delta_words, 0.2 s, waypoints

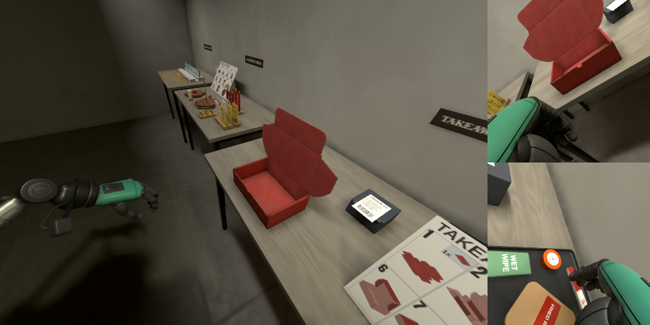R 706 498 181, 13 99 -5, 30 0 95, 96, tips 15 -12 123, 21 104 125, 4 106 125, -13 107 122, -28 104 102. L -279 425 297, 13 99 11, -76 17 -62, 21, tips 15 -29 124, 21 -65 125, 4 -65 125, -13 -65 121, -27 -67 109. Base. Head -5 35. Camera 1368, 0 63 78, 100 -1 0

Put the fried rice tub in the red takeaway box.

R left 1 down 33 tipaway 0t500500500i500501500m500500500r500500500l501500499 L down 1 away 1 cw 1t500500500i500500500m500500500r500500500l500500500 B500500500 E501500
